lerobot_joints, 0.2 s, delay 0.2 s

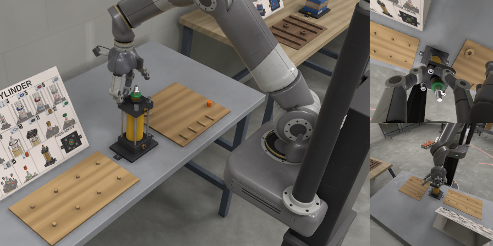R joints -29 35 -31 98 6 62 45, 621 62 219, 0 1 -100, 30 -95 -1, 14, tips 0 -22 176, 30 123 157, 0 16 178, -30 123 157. Torso joints 830. Base. Camera -254 967 1101, 44 -65 -62, -78 -62 10
{"j1.pos": -29.5, "j2.pos": 35.3, "j3.pos": -31.2, "j4.pos": 98.1, "j5.pos": 5.9, "j6.pos": 61.8, "j7.pos": 44.9, "grip.pos": 9, "thumb_x.pos": 0.0, "thumb_y.pos": -21.7, "thumb_z.pos": 176.0, "index_x.pos": 30.3, "index_y.pos": 123.3, "index_z.pos": 157.4, "middle_x.pos": 0.0, "middle_y.pos": 15.8, "middle_z.pos": 178.4, "ring_x.pos": -30.3, "ring_y.pos": 123.4, "ring_z.pos": 157.3, "t1.pos": 830.2, "forward.pos": 0.0, "left.pos": 0.0, "turn_left.pos": 0.0}

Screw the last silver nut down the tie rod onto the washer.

{"j1.pos": -20.1, "j2.pos": 33.1, "j3.pos": -18.2, "j4.pos": 97.6, "j5.pos": -3.3, "j6.pos": 60.3, "j7.pos": 2.9, "grip.pos": 11, "thumb_x.pos": 0.0, "thumb_y.pos": -20.7, "thumb_z.pos": 176.0, "index_x.pos": 30.3, "index_y.pos": 123.8, "index_z.pos": 156.9, "middle_x.pos": 0.0, "middle_y.pos": 16.8, "middle_z.pos": 178.6, "ring_x.pos": -30.3, "ring_y.pos": 123.9, "ring_z.pos": 156.8, "t1.pos": 830.2, "forward.pos": 0.0, "left.pos": -0.1, "turn_left.pos": 0.0}
